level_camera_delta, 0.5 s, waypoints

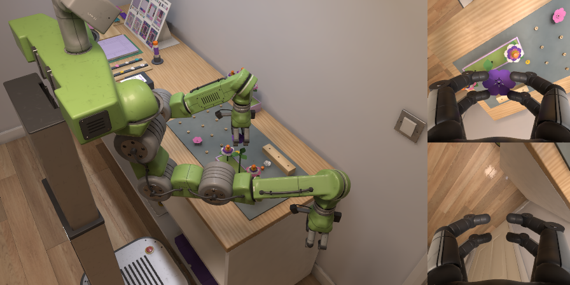R 312 1015 639, 0 100 0, 19 0 98, 24, tips 19 -20 130, 18 20 131, -18 20 130, -18 -20 130. L 98 961 1022, -1 100 1, -5 -1 100, 31, tips 18 24 130, 18 -23 130, -18 -22 130, -18 23 130. Base. Camera 1180, 0 69 72, 100 0 0

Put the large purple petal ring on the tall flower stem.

R500500500500500500501t500500500i500499500m500500500r500500500 L507518474499500500485t500498499i500503499m500502499r500498499 B500500500
